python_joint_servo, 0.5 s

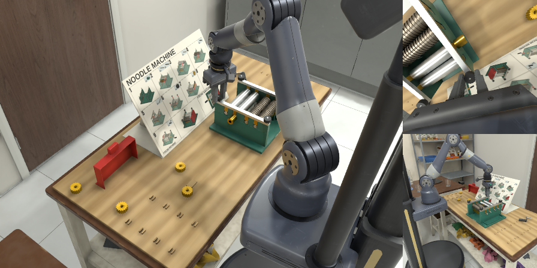R joints 35 43 83 0 54 168, 453 -275 904, 0 0 -100, 39 92 0, 24. Torso joints 505. Base. Camera -36 744 1791, 35 -64 -69, -87 -49 1
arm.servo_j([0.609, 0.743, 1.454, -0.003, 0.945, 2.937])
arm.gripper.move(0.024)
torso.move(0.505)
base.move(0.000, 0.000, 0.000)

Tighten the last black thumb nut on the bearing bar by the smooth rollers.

arm.servo_j([0.608, 0.746, 1.453, -0.003, 0.945, 2.912])
arm.gripper.move(0.039)
